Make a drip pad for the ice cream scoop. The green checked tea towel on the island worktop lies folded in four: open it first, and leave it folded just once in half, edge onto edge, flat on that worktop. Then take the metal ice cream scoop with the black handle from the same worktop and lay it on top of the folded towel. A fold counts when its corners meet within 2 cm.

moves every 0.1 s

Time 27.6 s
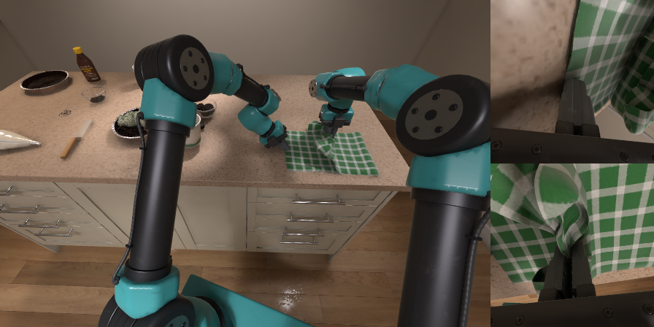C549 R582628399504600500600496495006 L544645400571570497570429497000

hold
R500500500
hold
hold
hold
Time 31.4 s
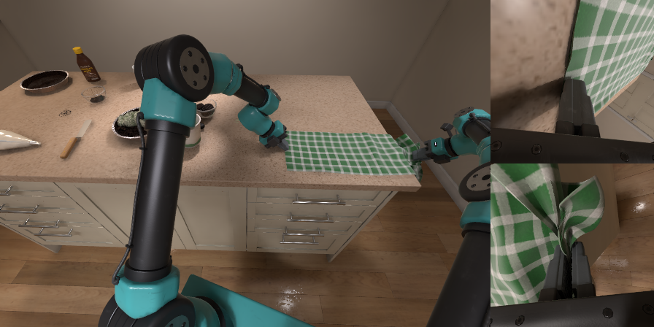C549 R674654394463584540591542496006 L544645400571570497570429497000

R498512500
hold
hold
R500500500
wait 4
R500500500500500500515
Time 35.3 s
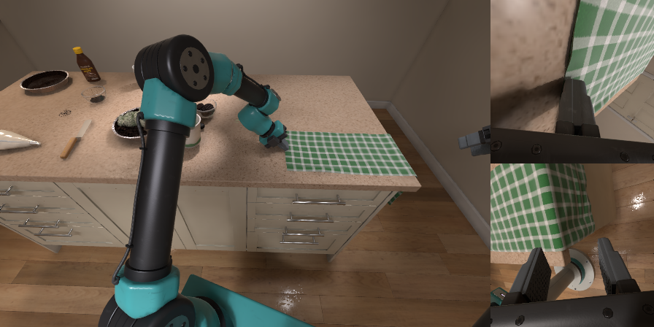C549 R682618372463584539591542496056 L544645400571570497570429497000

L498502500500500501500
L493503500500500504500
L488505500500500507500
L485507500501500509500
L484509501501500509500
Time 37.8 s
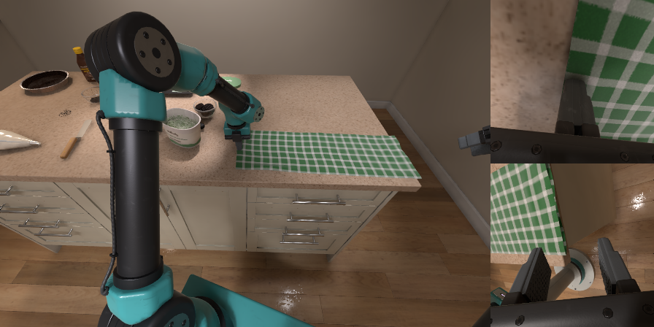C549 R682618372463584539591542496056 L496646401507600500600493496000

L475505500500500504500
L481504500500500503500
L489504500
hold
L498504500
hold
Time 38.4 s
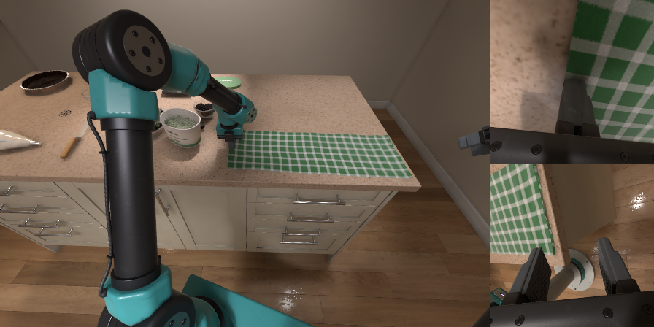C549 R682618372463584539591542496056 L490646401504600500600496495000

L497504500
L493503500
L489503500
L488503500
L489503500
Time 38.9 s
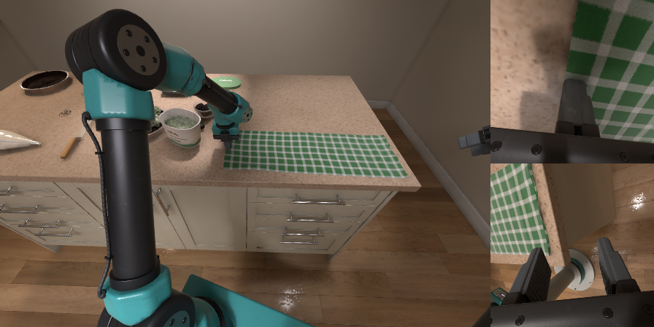C549 R682618372463584539591542496056 L486646401504600500600496496000

hold
L497503500
hold
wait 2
L500490500
L499480502500498501514
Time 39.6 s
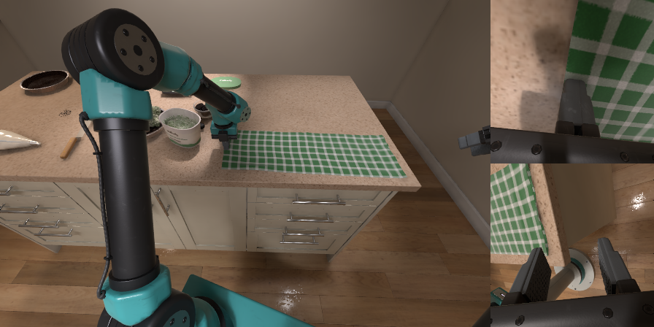C549 R682618372463584539591542496056 L484645401503600500600497495000

L496471508500492502508
L493469515499485504512
L491474521498478507500
L489482525497474508516
L488485526497472508500
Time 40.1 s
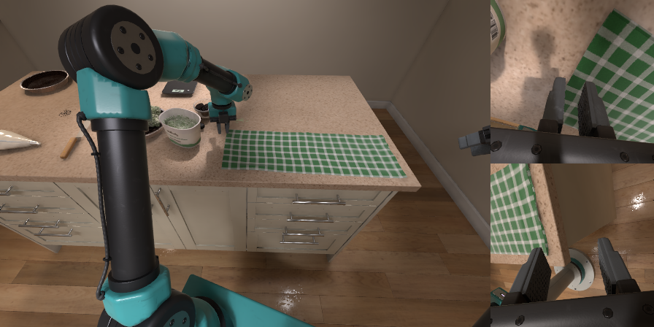C549 R682618372463584539591542496056 L480631410495600496596506527023

L488485525498472508509
L489486525498472508500
L488485526498472509508
L488486526498472509500
L487488525498474508500
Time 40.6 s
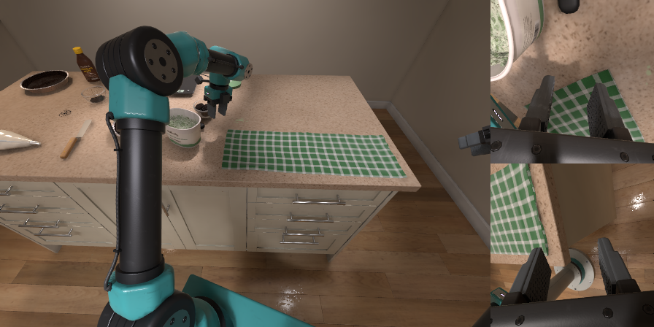C549 R682618372463584539591542496056 L474623424484598486567521571040

L482498523499482505500
L478507521499490503500
L479511516
L485509510500499501505
L491505506
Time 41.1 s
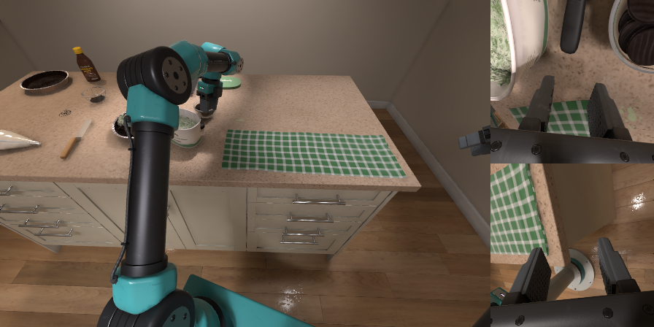C549 R682618372463584539591542496056 L464625433482596481551526582041

hold
L500501500500501500497
hold
hold
hold
hold
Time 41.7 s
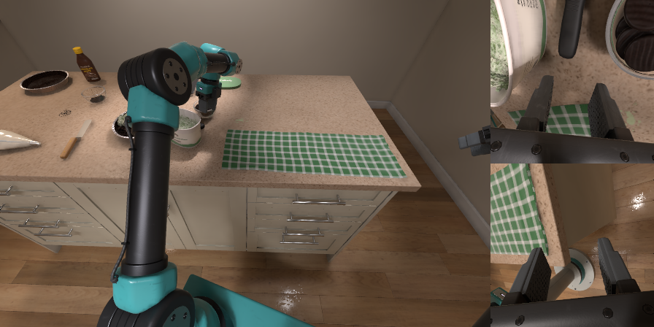C549 R682618372463584539591542496056 L463625434481596481551526582042

L493506500
L487513499
L483518499
L484519498501500499500
L487519498
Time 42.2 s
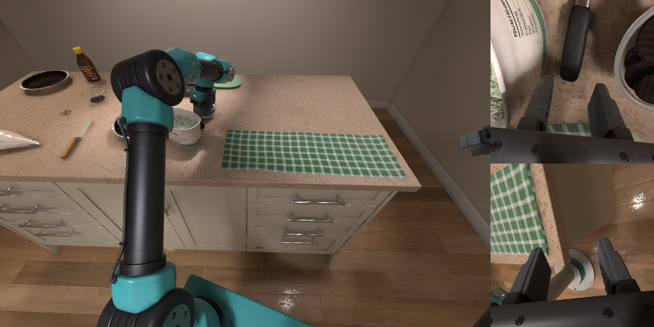C549 R682618372463584539591542496056 L457632433482597481552526582042

L492517497
L496517497
L496517497
L497516497
L497514497500500500490
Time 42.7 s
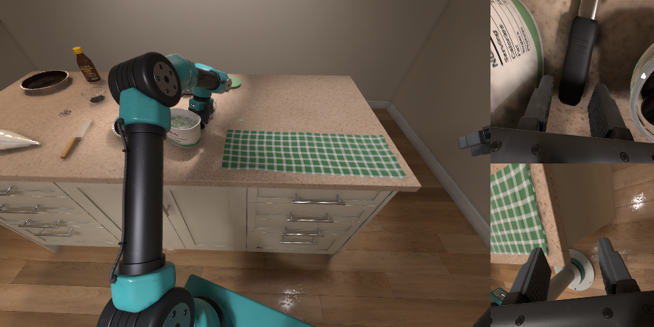C549 R682618372463584539591542496056 L454642432482597482551525582042

L498509498
L500504500500500500494
L501502500
hold
hold
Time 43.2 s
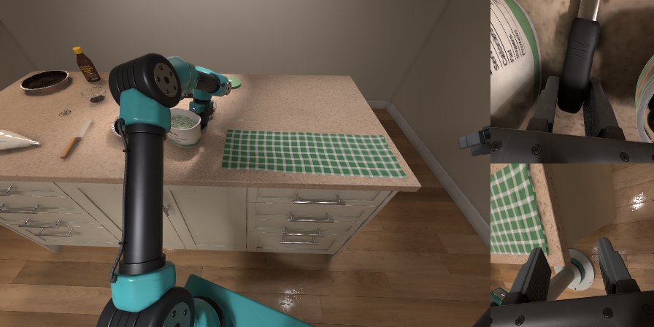C549 R682618372463584539591542496056 L453644431482597481551525582031

L500500500500500500469
hold
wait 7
L500498501
L501494501
L502489502
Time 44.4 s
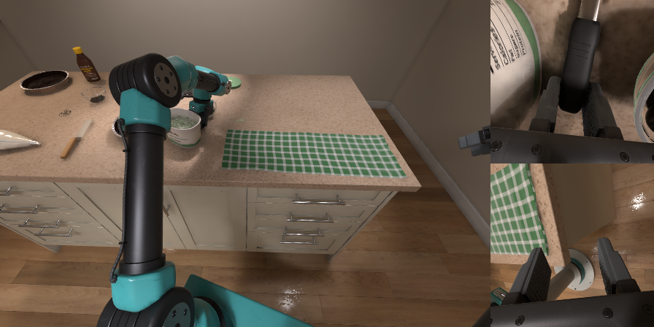C549 R682618372463584539591542496056 L453644431482597481551525582028

L504485503
L506482502
L507480501
L508480501
L509482500
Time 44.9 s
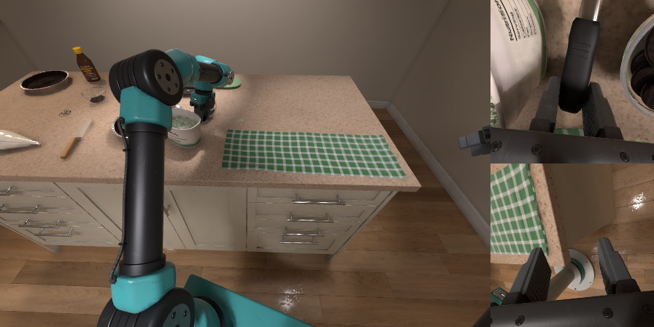C549 R682618372463584539591542496056 L456635432482597481551525582028

L509486498
L508489498
L504494499
L501498500
hold
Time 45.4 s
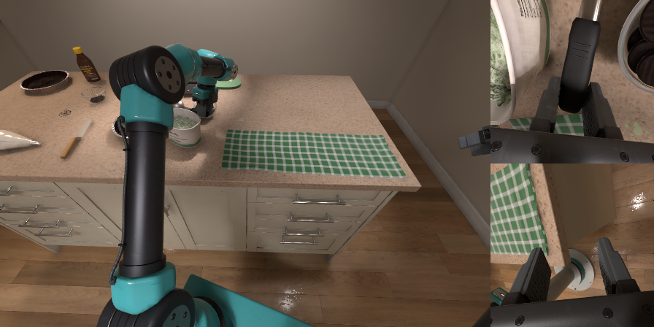C549 R682618372463584539591542496056 L460629431482597481551525582028

hold
L509498495
L519496489
L529494483
L536493479
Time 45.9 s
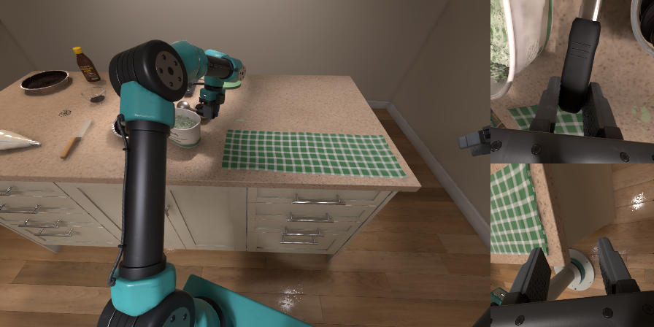C549 R682618372463584539591542496056 L467628427482597481551525582028

L542494477
L544497477
L544499478
L546501479
L546502479
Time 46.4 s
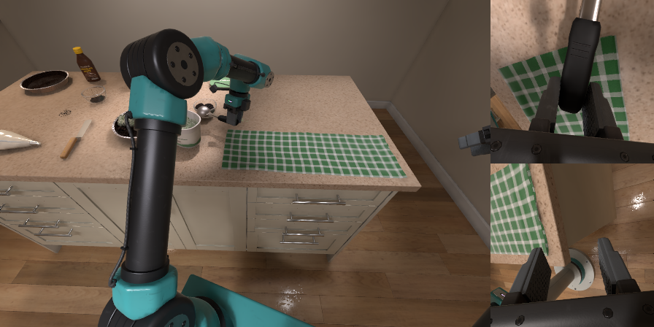C549 R682618372463584539591542496056 L494627414482597481551525582028

L545501479
L545501479
L545501479
L545502479
L545502479
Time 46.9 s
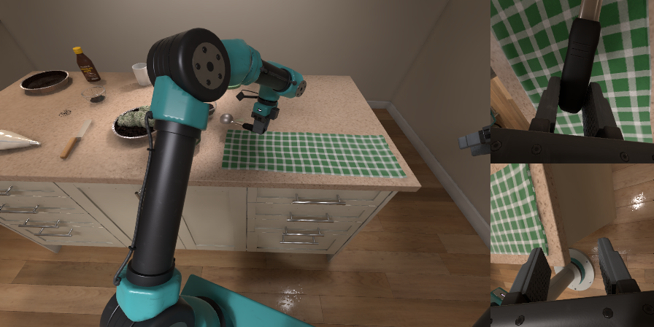C549 R682618372463584539591542496056 L519628403482597481551525582028

L544502479
L545503479
L539507481
L534512482
L528518484
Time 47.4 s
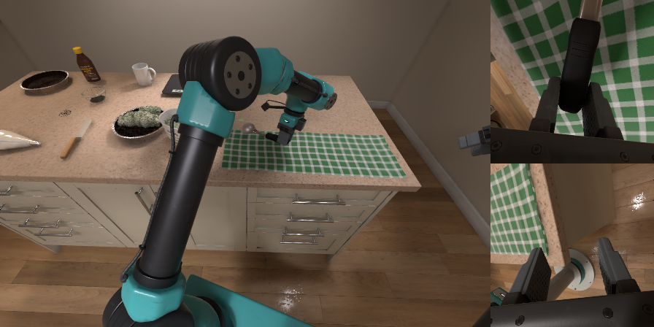C549 R682618372463584539591542496056 L540633393482597481551525582028

L524521485
L519521488
L514518491
L509515495
L504512498
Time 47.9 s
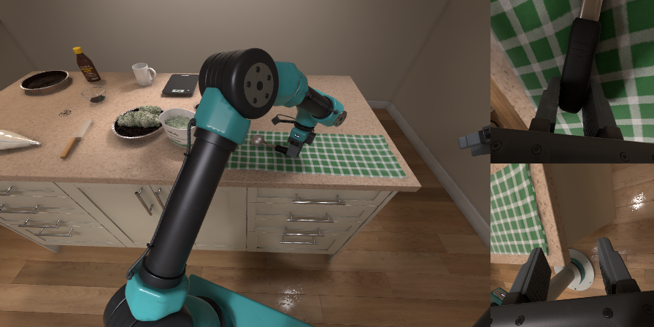C549 R682618372463584539591542496056 L548643388482597481551525582028

L500507500
hold
hold
hold
L500500500500500500515
L500500500500500500508
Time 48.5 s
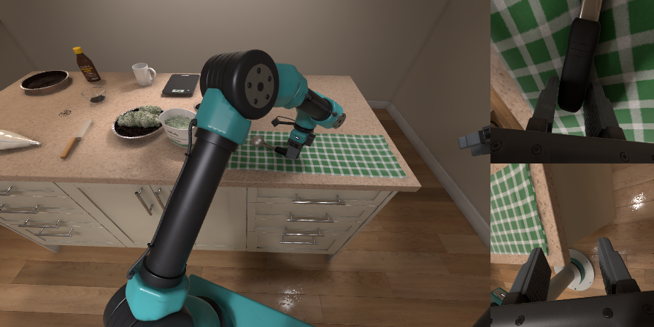C549 R682618372463584539591542496056 L548644388482597481551525582036

hold
hold
L500500500500500500512
L500499500
L501496500500500500519
L501491501
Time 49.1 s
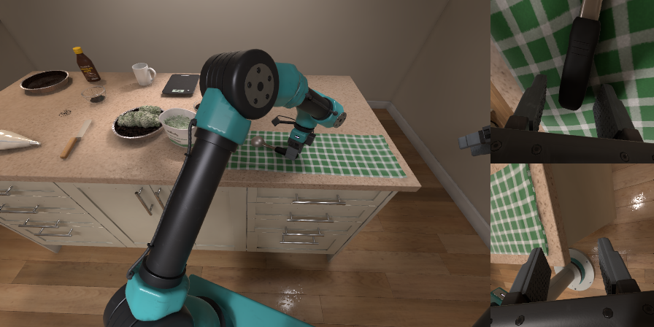C549 R682618372463584539591542496056 L548643388482597481551525582055

L502485502
L504480504
L505474505
L505467505
L506461503
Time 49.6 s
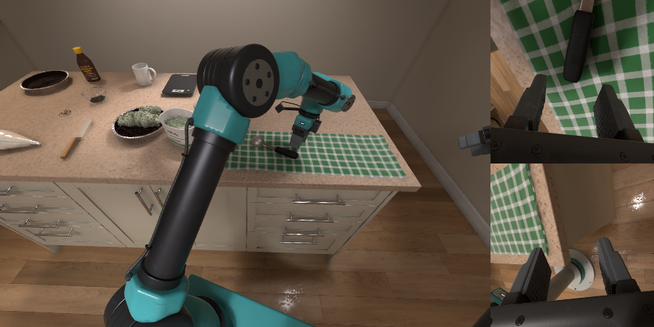C549 R682618372463584539591542496056 L550628390482597481551525582056

L506458501
L504458497
L502460493
L501465491
L500472491
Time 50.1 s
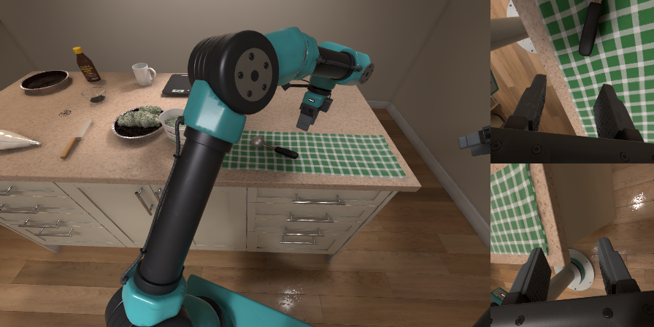C549 R682618372463584539591542496056 L552607387482597481552525582056

L500482494
L500493497
hold
hold
hold
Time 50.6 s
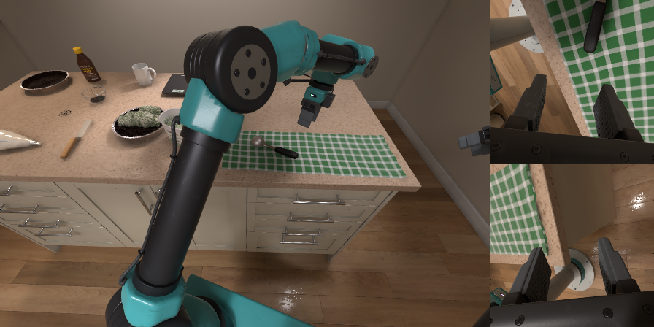C549 R682618372463584539591542496056 L552604386482597481552525582056

hold
hold
hold
hold
hold
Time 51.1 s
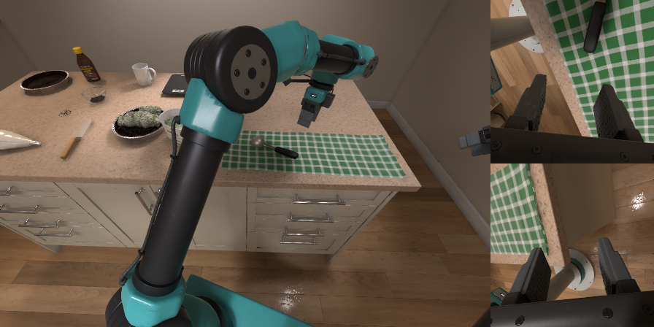C549 R682618372463584539591542496056 L552604386482597481552525582056

done
